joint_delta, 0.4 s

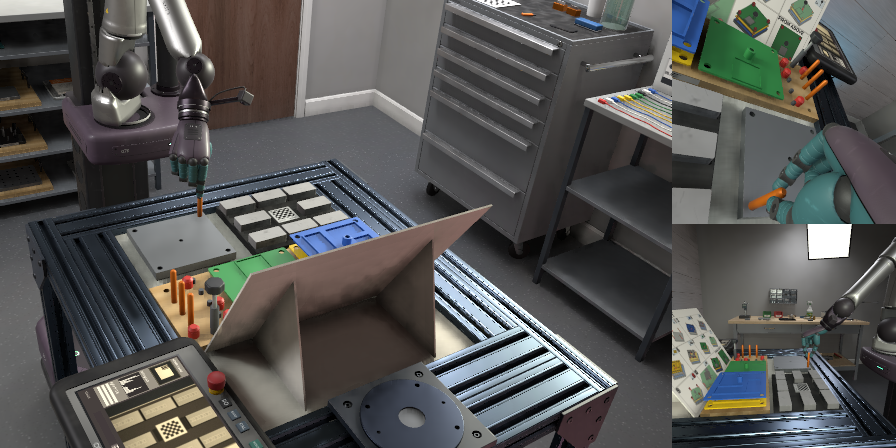R joints -49 8 -37 129 -59 23 90, 451 26 927, 4 -3 -100, 90 -44 5, 0, tips 16 36 124, 16 55 126, 6 45 63, -10 43 56, -22 42 51. Torso joints 616. Base. Camera 1597 -443 1643, -69 49 -53, 53 84 9

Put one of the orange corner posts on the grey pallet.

R498513496504485487521500t503518493i503484493m500500500r500499500l500500500 B500500500
